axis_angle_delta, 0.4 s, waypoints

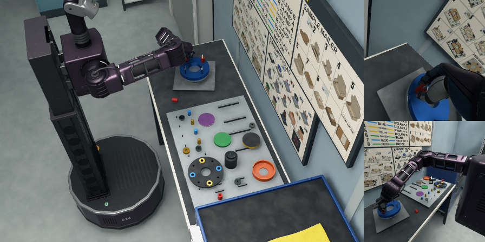R 491 133 98, 0 3 -100, 100 1 0, 12, tips 13 25 105, 21 49 106, 6 51 105, -9 34 50, -18 34 46. Base. Camera 129 -1400 1577, 12 61 -78, 96 -28 -7

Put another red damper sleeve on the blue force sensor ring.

position: 0.0 0.0 -1.0; gripper: 0.0; thumb: 0.1 0.6 -0.1; index: -0.1 -0.4 -0.1; middle: 0.0 -0.2 -0.1; ring: 0.0 0.0 -0.1; little: 0.0 0.0 0.0
base: 0.0 0.0 0.0
